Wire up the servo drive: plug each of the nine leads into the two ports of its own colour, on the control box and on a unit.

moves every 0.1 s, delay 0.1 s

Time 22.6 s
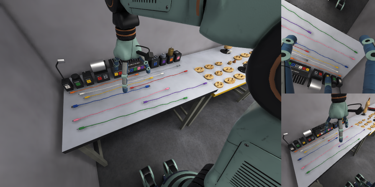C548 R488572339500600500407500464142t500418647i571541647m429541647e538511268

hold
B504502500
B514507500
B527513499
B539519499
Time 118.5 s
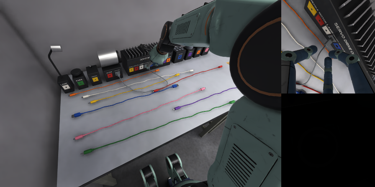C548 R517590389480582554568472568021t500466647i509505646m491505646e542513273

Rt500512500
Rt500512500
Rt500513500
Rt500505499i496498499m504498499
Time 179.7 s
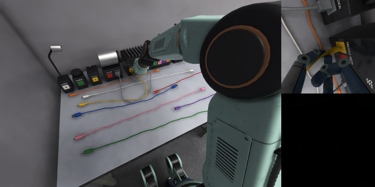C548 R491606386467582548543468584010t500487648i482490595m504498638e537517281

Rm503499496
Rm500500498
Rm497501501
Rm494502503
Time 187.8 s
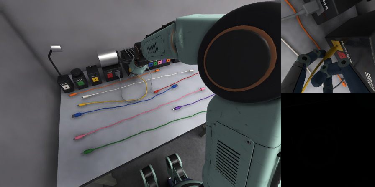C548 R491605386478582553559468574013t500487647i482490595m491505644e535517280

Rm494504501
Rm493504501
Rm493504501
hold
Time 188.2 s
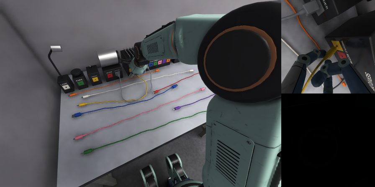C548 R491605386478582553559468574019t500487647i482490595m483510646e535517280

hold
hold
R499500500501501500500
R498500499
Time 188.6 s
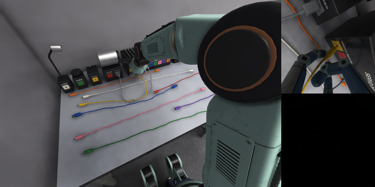C548 R491605386478582553559468574023t500487647i482490595m479512646e535517280

R497499499500499501500
R497499500500498500500
R498499502500498500500
R498500503500498500500
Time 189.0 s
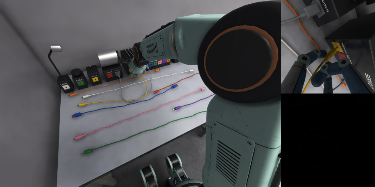C548 R489605386477582553559468574023t500488647i482490595m478513646e535517280

R498500503
R498500503
hold
hold
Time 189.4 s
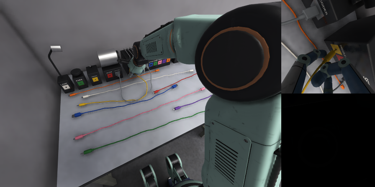C548 R489604387477582553557468575023t500488647i482490595m478513646e535518281

hold
hold
hold
hold
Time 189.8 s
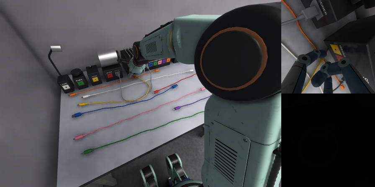C548 R489604387477582553557468575023t500488647i482490595m478513646e535518281

hold
R501500500500499500500
R502500500500497500500
R503501499499494499500
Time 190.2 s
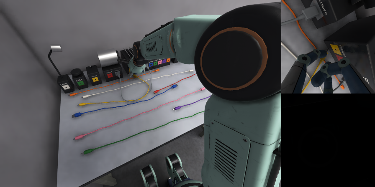C548 R489604387476582552557468576023t500488647i482490595m478513646e535518281

R504502499499492498500
R504503500499490498500
R504504501498488497500
R503505501498488497500
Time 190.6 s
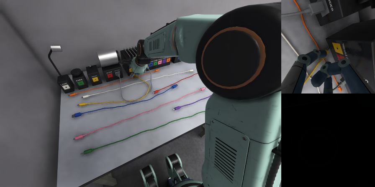C548 R490605387472583549547468582023t500488647i482490595m478513646e536518282

R502506501498488497500
R501508501498488497500
R501510502498489498500
R501508502498491498500
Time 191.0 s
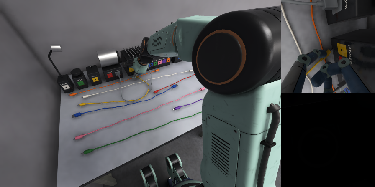C548 R491608387468586540529469590023t500488647i482490595m478513646e535520286

R500507500499494499500
R500505500500497499500
R500503500499498499500
hold
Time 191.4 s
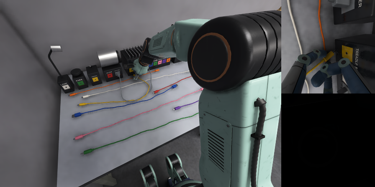C548 R491611387466587536520469593023t500488647i482490595m478513646e535522289

R500501500
hold
hold
R499501501
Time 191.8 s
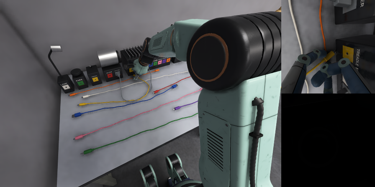C548 R491611387466588535519470594023t500488647i482490595m479513646e535522289

hold
R498501502
hold
hold
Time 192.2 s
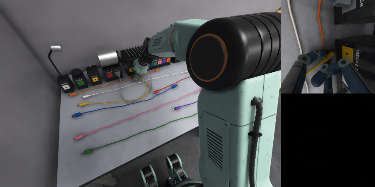C548 R491612388466588535519470594022t500488647i482490595m479512646e535522290

hold
hold
Rm505497501
hold
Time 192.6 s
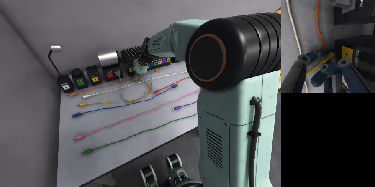C548 R491612388466588535519470594022t500488647i482490595m479512646e535522290

hold
Rm504497501
R499501500m504497501
Rm504496501
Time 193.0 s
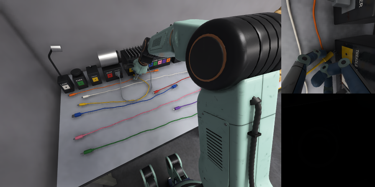C548 R491612388466588535519470594019t500488647i482490595m483511647e535522290

Rm504496500
Rm504494500
Rm504493499
hold
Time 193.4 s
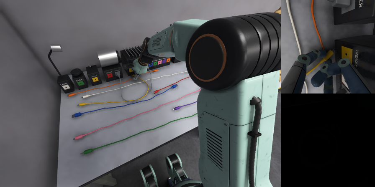C548 R491611388466588535519470594017t500487648i482490595m487509649e535522290

hold
hold
R499500499m502494498
R500498498t500502499
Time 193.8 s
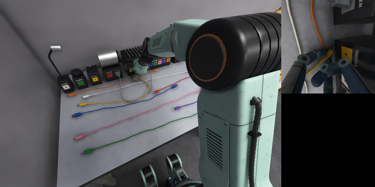C548 R491611388466587535519470594017t500486648i482490595m488508649e535522290

R501496497500502501500
R501493497501504501500
R501493496501509501500
R500494495501513501500
